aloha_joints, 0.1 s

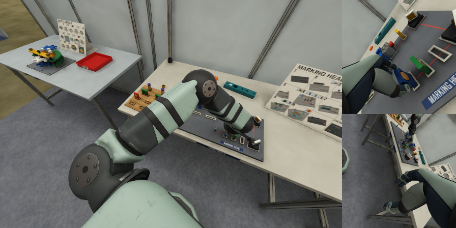R joints 149 36 -66 97 -69 -42 -80, 322 -485 183, 0 0 -100, 57 82 0, 51, tips 12 8 104, 20 71 105, 5 71 105, -8 34 56. L joints 111 -7 39 83 48 9 15, 580 36 60, 0 0 -100, -97 -24 0, 20, tips 14 -17 104, 13 -60 105, 5 -38 52, -8 -36 47. Torso joints 777. Base. Head 40 52. Camera 112 46 653, 47 40 -78, 64 -76 0
[1.942, -0.128, 0.679, 1.440, 0.841, 0.149, 0.269, 0.24, 0.014, -0.017, 0.104, 0.013, -0.060, 0.105, 0.005, -0.038, 0.052, -0.008, -0.036, 0.047, 2.599, 0.621, -1.160, 1.693, -1.202, -0.729, -1.403, 0.63, 0.012, 0.008, 0.104, 0.020, 0.071, 0.105, 0.005, 0.071, 0.105, -0.008, 0.034, 0.056, 0.777, 0.000, 0.000, 0.000, 0.700, 0.901]

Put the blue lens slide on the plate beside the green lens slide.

[1.916, -0.134, 0.667, 1.425, 0.831, 0.163, 0.269, 0.06, 0.014, -0.030, 0.101, 0.015, -0.046, 0.102, 0.005, -0.038, 0.052, -0.008, -0.037, 0.047, 2.599, 0.621, -1.161, 1.694, -1.203, -0.729, -1.403, 0.63, 0.012, 0.007, 0.105, 0.020, 0.071, 0.105, 0.005, 0.071, 0.105, -0.008, 0.034, 0.056, 0.777, 0.000, 0.000, 0.000, 0.700, 0.901]
